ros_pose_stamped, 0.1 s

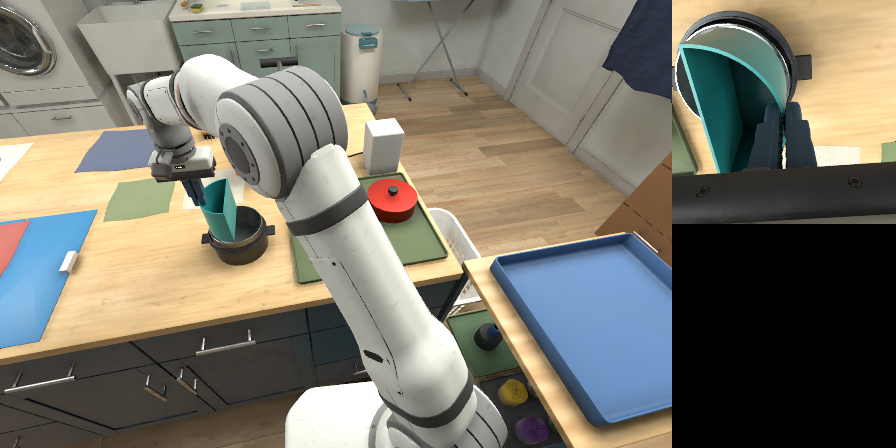R 537 397 174, 0 0 -100, -8 100 0, 3. Camera 3 143 645, 67 -7 -74, -10 -100 0
pose: {position: {x: 0.5373, y: 0.3967, z: 0.1735}, orientation: {x: 0.038, y: -0.999, z: 0.000, w: 0.000}}
gripper: {position: 0.0028}

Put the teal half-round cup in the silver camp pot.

pose: {position: {x: 0.5363, y: 0.3959, z: 0.1683}, orientation: {x: 0.038, y: -0.999, z: 0.000, w: 0.000}}
gripper: {position: 0.0000}
